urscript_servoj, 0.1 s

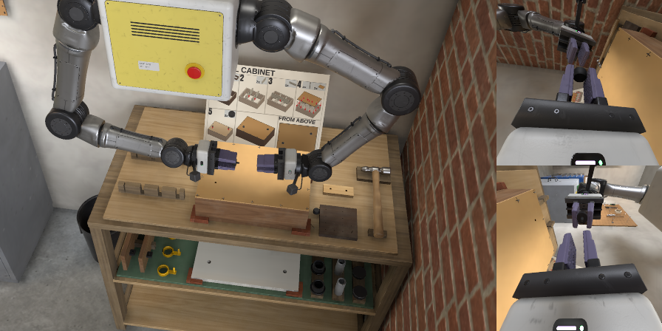R joints -1 71 -94 107 -1 50 76, -4 -242 267, -5 100 -7, -17 6 98, 16. L joints -5 20 -92 102 16 7 69, -10 -156 269, 0 -100 -3, 0 3 -100, 20. Torso joints 612. Base. Camera -1106 -268 1416, 69 4 -73, 11 -99 5
servoj([-0.0188, 1.2431, -1.6487, 1.8682, -0.0224, 0.8769, 1.3220]) # right
rq_move(211) # right
servoj([-0.0832, 0.3547, -1.6057, 1.7851, 0.2748, 0.1162, 1.2044]) # left
rq_move(201) # left
set_torso([0.612])
set_base([0.000, 0.000, 0.0000])

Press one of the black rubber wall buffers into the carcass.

servoj([-0.0091, 1.2832, -1.6336, 1.8749, -0.0816, 0.8513, 1.2450]) # right
rq_move(192) # right
servoj([-0.1323, 0.3752, -1.5413, 1.8451, 0.2687, -0.0503, 1.1823]) # left
rq_move(255) # left
